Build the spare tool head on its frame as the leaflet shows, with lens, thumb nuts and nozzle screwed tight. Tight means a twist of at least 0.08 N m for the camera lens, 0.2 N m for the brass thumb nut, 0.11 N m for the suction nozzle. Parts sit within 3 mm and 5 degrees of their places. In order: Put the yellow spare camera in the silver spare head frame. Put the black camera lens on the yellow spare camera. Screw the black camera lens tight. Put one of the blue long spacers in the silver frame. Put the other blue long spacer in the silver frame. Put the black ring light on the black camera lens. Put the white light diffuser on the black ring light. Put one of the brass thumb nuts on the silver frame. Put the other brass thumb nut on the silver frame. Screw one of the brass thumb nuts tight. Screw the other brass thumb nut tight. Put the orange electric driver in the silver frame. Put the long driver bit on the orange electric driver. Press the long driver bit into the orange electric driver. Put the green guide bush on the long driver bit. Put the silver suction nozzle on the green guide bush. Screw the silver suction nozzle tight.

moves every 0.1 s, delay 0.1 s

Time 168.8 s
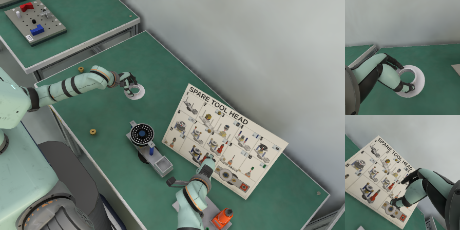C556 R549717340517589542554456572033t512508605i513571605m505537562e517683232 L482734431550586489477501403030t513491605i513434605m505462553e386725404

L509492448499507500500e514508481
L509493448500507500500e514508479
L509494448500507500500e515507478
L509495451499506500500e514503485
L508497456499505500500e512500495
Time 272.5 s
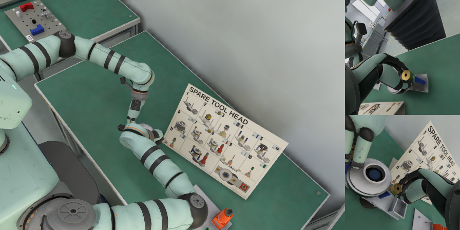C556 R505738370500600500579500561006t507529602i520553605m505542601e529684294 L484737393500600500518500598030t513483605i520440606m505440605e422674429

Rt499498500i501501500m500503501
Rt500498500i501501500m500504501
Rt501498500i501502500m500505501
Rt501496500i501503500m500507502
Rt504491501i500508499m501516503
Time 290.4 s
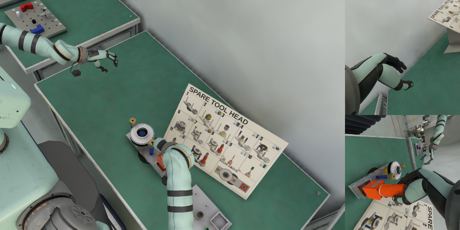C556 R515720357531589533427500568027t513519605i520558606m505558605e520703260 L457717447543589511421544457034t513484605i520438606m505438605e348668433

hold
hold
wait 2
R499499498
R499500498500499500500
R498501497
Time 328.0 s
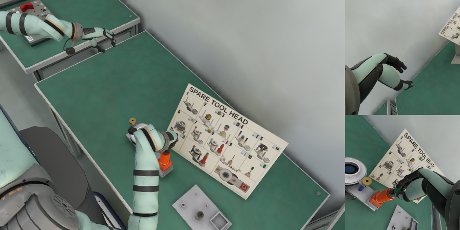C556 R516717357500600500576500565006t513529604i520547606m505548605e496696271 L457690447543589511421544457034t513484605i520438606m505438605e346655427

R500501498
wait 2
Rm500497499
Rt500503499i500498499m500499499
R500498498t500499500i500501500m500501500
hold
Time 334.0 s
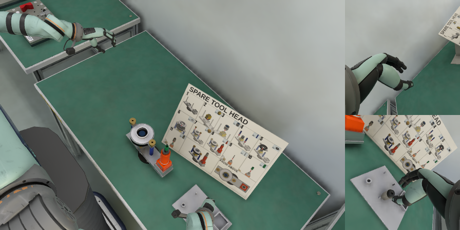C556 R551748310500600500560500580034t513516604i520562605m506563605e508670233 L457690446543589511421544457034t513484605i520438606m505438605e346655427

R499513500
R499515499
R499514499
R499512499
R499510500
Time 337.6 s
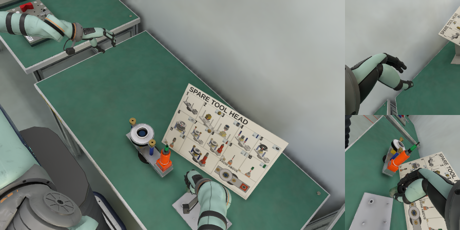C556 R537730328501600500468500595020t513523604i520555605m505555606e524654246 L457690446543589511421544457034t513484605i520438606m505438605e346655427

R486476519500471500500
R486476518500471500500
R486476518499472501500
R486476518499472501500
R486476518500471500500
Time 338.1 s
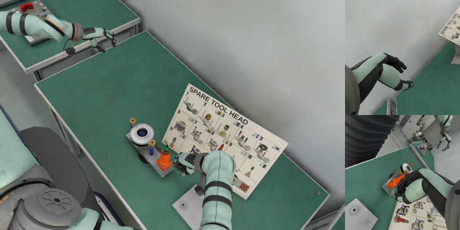C556 R530718338500600500424500565020t513523604i520555605m505555606e528653259 L457690446543589511421544457034t513484605i520438606m505438605e346655427

R485476518500471500500
R486476518500472500500
R486476518500472500500
R486477518499472500500
R486479517499473500500
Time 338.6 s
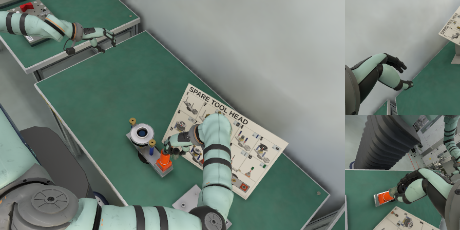C556 R522706348500600500401500516020t513523604i520555605m505555606e530649278 L457690446543589511421543457034t513484605i520438606m505438605e346655427

R488483515500475500500m500493497
R490490512500480500500
R492496509500485500500
R495501505500491500500
R498504501500496500500
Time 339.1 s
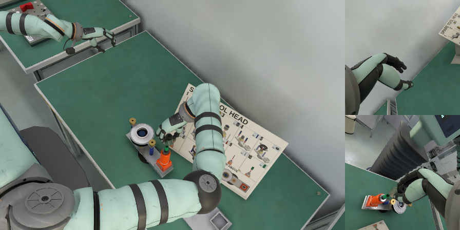C556 R516699357500600500403500474020t513523604i520555605m505555605e528645295 L457690447543589511421544457034t513484605i520438606m505438605e346655427

R499503498
hold
R500499498
hold
hold
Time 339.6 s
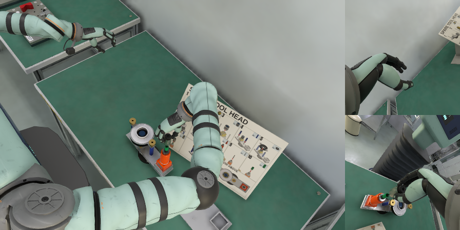C556 R516700357500600500404500471020t513523604i520555605m505555605e528646296 L457690446543589511421544457034t513484605i520438606m505438605e346655427

hold
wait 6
R500500498
R500502498
R500504498
R500504498
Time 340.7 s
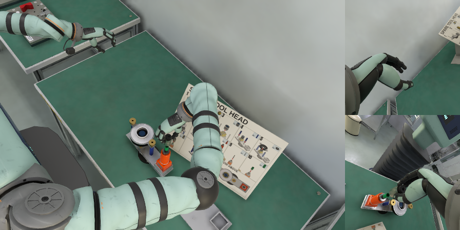C556 R516701357500600500404500471020t513523604i520555605m505555605e528646296 L457690447543589511421544457034t513484605i520438606m505438605e346655427

R499504499
R499504499
R500504499
R500504498
R500504498
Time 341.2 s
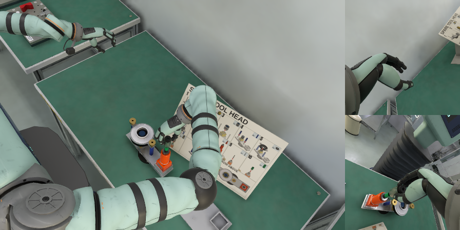C556 R516704357500600500404500471020t513523604i520555605m505555605e527648297 L457690447543589511421544457034t513484605i520438606m505438605e346655427

R500504498t499511498i500496499
R500504498
R499504499
R499504499
R500504498
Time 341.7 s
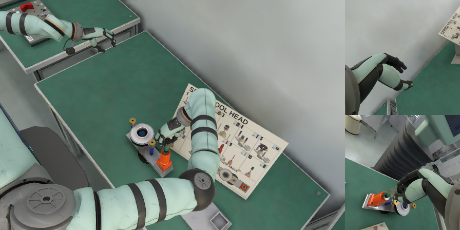C556 R516707357500600500404500471020t512523605i520555605m505555605e526650297 L457690446543589511421544457034t513484605i520438606m505438605e346655427

R500503498
R499503499
R499504499
R500504498
R500504498
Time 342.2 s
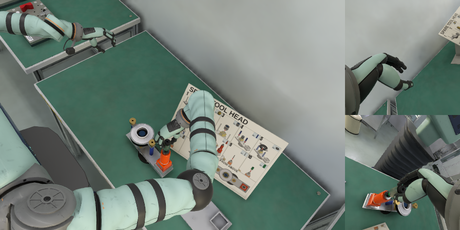C556 R516710357500600500404500471020t512523605i520555605m505555605e526652297 L457690447543589511421544457034t513484605i520438606m505438605e346655427

R500504499
R500504499t501511497
R499503498
R499503498
R500504499
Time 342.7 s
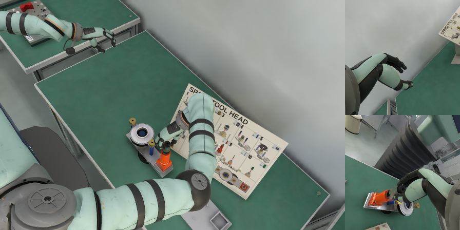C556 R516713357500600500404500471020t512523605i520555605m505555605e525654297 L457690447543589511421544457034t513484605i520438606m505438605e346655427

R500504499
R499504498
R499503498
hold
R500501499
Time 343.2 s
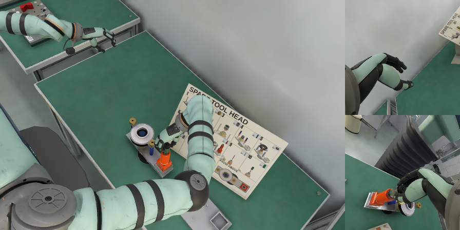C556 R516716357500600500404500471020t512522605i520555605m505554605e524655298 L457690447543589511421544457034t513484605i520438606m505438605e346655427

hold
hold
R500501498500511500500
R500500498500523500500
R500500498500534500500e506503471
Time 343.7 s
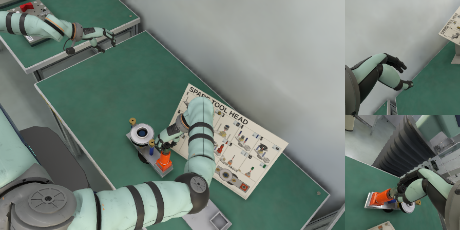C556 R516716357500600500402500482020t512522605i520554605m505554605e525655296 L457690447543589511421544457034t513484605i520438606m505438605e346655427

R500501498500543500500
R500501498501549500500t502512497i499497499
R500500498501551500500
R500500498501551500500e502496460
R500500498501551500500
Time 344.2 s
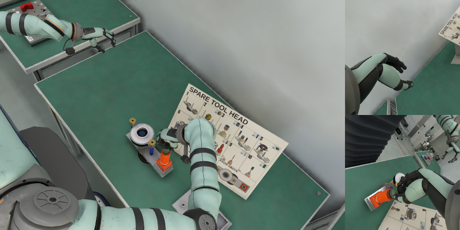C556 R516716357501600499421501562020t512523604i520555605m505555605e528657277 L457690446543589511421544457034t513484605i520438606m505438605e346655427

R500500498501552500500
R499501498501552501500
R498501498501551501500
R499500499501551500500
R500500499501551499500
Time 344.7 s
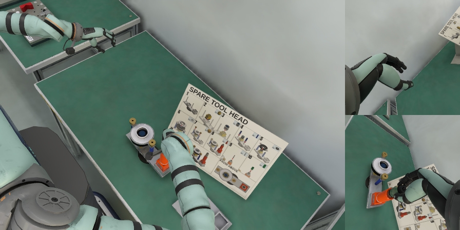C556 R516716357500600498506502600020t513523604i520555605m505555605e528655263 L457690446543589511421544457034t513484605i520438606m505438605e346655427

R500500499501552499500
R500500499501552499500
R500500499501552499500
R500499499500552499500
R500499499500550499500
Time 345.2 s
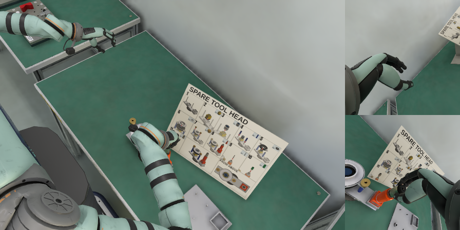C556 R516716357498600500586501551020t513523604i520555605m505555605e520672271 L457690446543589511421544457034t513484605i520438606m505438605e346655427

R499500499500543498500
R499500499499533498500e459536529
R500500498499518499500
hold
hold
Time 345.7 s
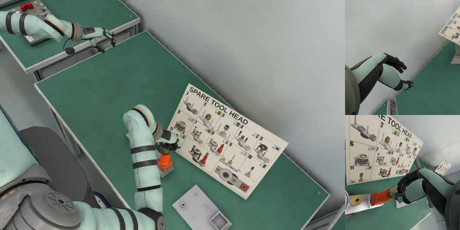C556 R516716357499600500600501495020t513523604i520555605m505555605e503690285 L457690447543589511421544457034t513484605i520438606m505438605e346655427

hold
R500499498500500500500
hold
R500499499
hold
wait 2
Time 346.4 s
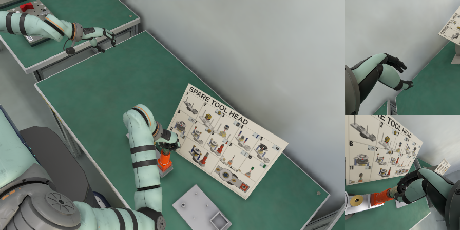C556 R516716357499600500600501495020t513523604i520555605m505555605e502690286 L457690447543589511421544457034t513484605i520438606m505438605e346655427

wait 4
R500499498500499500500t500506499i499498500m500496499
R500500498500497500500t500501500i500499500m500499500
R499500498500491500500t500499500i500501500m500501500
R499499498500484500500t500499500i500502500m500502500
R500499498500473500500t500498500i500502500m500503500
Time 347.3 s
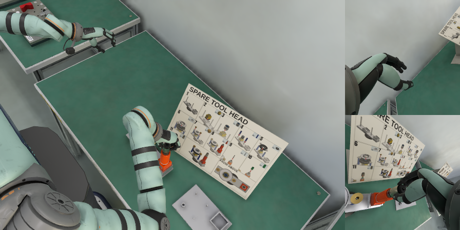C556 R516716357500600500600500505022t513522605i520557605m505556605e505688284 L457690447543589511421544457034t513484605i520438606m505438605e346655427

R501499499501464500500t500497500i500503500m500503500
R500498499501456501500t500497500m500503500
R500498498500449501500
R500498498500446501500e522460468
R500498499501447501500
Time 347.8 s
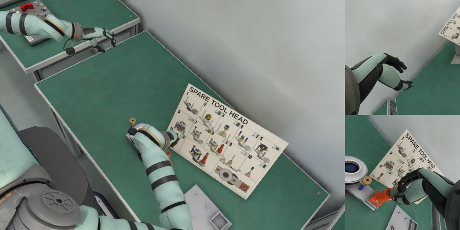C556 R516717357500600498567501574029t513519605i520560605m505560605e520672269 L457690446543589511421544457034t513484605i520438606m505438605e346655427

R499498499501447501500
R499498499500447502500
R501498499500448502500m501501500
R502497500501450501500
R501497501501449501500
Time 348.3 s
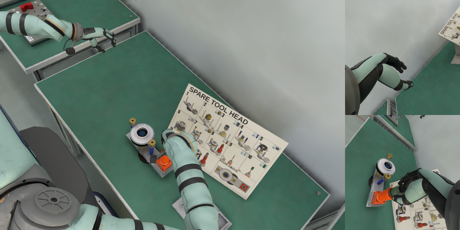C556 R516717356501600498475502597030t513518605i520560605m505560605e529652265 L457690446543589511421544457034t513484605i520438606m505438605e346655427

R499497501501448501500
R498497500501447502500
R498498500500446502500
R498498500499446501500
R498498500499447500500
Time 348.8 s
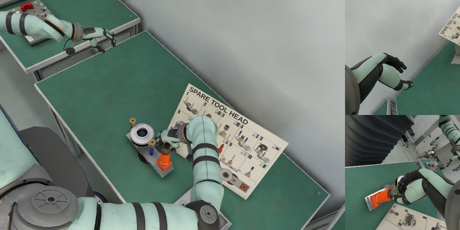C556 R516716357500600500405500532030t513518605i520560605m506561605e529654280 L457690446543589511421544457034t513484605i520438606m505438605e346655427

R498498500499447500500
R498498500500447499500
R499498499500446499500
R499498499499446499500
R499498499499447499500
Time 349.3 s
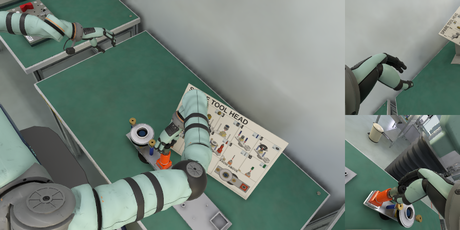C556 R516716357500600501422500437030t513518605i520560605m506561605e523653303 L457690447543589511421544457034t513484605i520438606m505438605e346655427

R499498499499447499500
R499498499500446499500e495494514
R499499499500448499500e499490509
R500499498499455500500
R500498499499465500500e501494501
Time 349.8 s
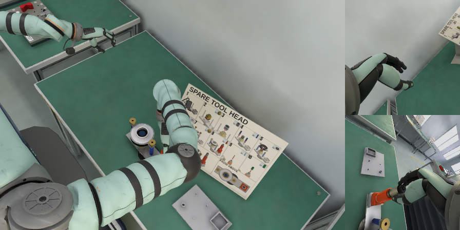C556 R516716357500600501509501400030t513518605i520560605m506561605e520650312 L457690447543589511421544457034t513484605i520438606m505438605e346655427

R499498499500480500500
hold
hold
hold
Rt500506500i500495500m500495500
hold
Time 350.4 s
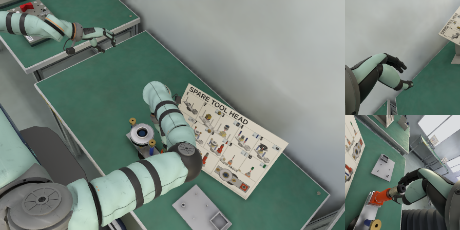C556 R516716357500600500533500406030t513518605i520560605m506561605e520648312 L457690447543589511421544457034t513484605i520438606m505438605e346655427

Ri500495500m500495500
Rt499500500i500496500m500495500
Rt500501500i500498500m500499500
Rt500506499i499497499m499498499
Rt501511497i499496498m499497498
Rt501513496i499495498m499496498
R500499498500505500500i499494498
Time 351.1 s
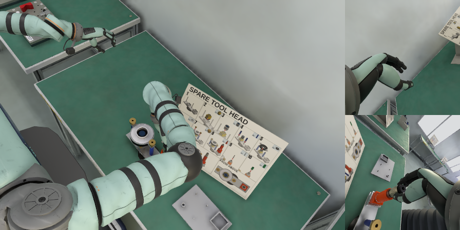C556 R516716357500600500533500406020t513523605i520556605m505555605e520648312 L457690447543589511421544457034t513484605i520438606m505438605e346655427

R500499498500516499500i499493499m500495499
R500499498500529500500
R499499498500540500500m500495498
R499499498500548500500
R500499498501552500500
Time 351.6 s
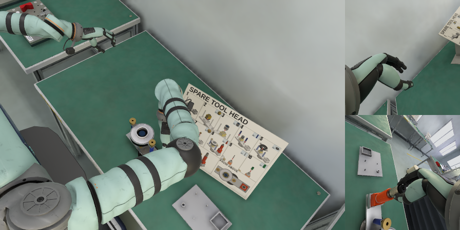C556 R516716357500600500483500401020t512523604i520555606m505555605e520646314 L457690447543589511421544457034t513484605i520438606m505438605e346655427

R500499498501553500500
R500499498501554500500
R500499498501554501500
R500499499501554501500e514501465
R500499499500554500500
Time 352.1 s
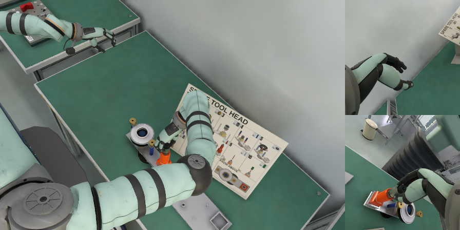C556 R516716357500600500407500463020t512523604i520555606m505555605e525647304 L457690447543589511421544457034t513484605i520438606m505438605e346655427

R500499498500554500500
R500499498501554500500e510495454
R500499498502555500500
R500499498502554500500
R500499498501553499500e504478474
